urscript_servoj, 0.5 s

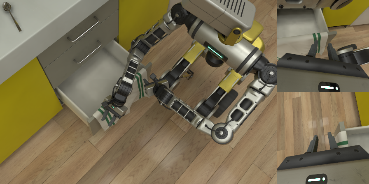R joints 26 22 -27 95 17 -73 24, 567 -193 423, 61 5 -79, 8 -100 0, 33. L joints 68 7 -101 94 97 -35 -41, 268 -188 447, -32 -70 -64, -91 41 0, 33. Torso joints 7. Camera 829 137 1765, -33 -22 -92, -68 73 6
servoj([0.4556, 0.3898, -0.4755, 1.6512, 0.3003, -1.2695, 0.4154]) # right
rq_move(179) # right
servoj([1.1825, 0.1228, -1.7630, 1.6464, 1.7010, -0.6075, -0.7133]) # left
rq_move(179) # left
set_torso([0.007])

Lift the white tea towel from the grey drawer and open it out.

servoj([0.5382, 0.3107, -0.4289, 1.6232, 0.1913, -1.5507, 0.6361]) # right
rq_move(198) # right
servoj([1.3056, -0.0303, -1.8339, 1.6210, 1.5145, -0.6252, -0.3264]) # left
rq_move(197) # left
